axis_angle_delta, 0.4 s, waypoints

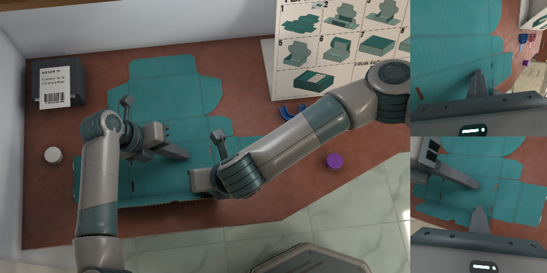R 523 205 48, 30 17 -94, -26 -93 -25, 0. L 608 216 17, -26 -56 -79, -22 -76 61, 0. Base. Camera 299 308 1072, 29 -15 -94, -44 -90 0

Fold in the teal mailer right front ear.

right position: 0.7 -1.5 6.4; rotation: 0.52 0.81 0.27 0.2
left position: 0.0 0.2 2.5; rotation: 0.99 0.11 -0.02 1.2
base: 0.0 0.0 0.0
